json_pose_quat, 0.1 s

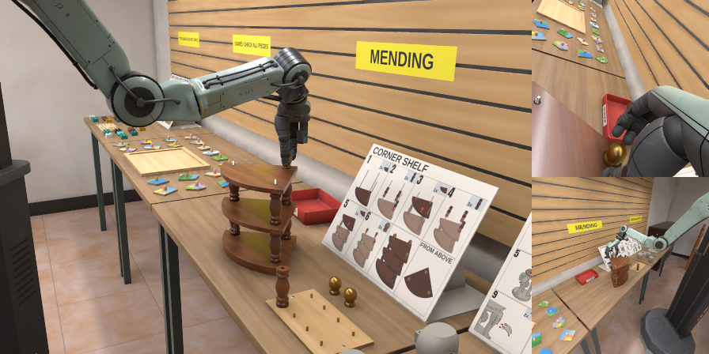R 512 -446 250, 0 1 -100, 100 1 0, 45, tips 19 24 149, 31 88 150, 8 88 150, -14 48 80. Base. Camera -750 -599 576, 95 16 -29, 16 -99 0
{"arm": {"position": [0.512, -0.446, 0.250], "rotation": [0.001, -0.702, -0.712, -0.004], "gripper": 0.045, "thumb": [0.019, 0.024, 0.149], "index": [0.031, 0.088, 0.150], "middle": [0.008, 0.088, 0.150], "ring": [-0.014, 0.048, 0.080]}, "base": [0.000, 0.000, 0.000]}

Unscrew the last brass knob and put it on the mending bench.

{"arm": {"position": [0.512, -0.446, 0.249], "rotation": [-0.003, -0.802, -0.597, -0.002], "index": [0.031, 0.089, 0.150]}}
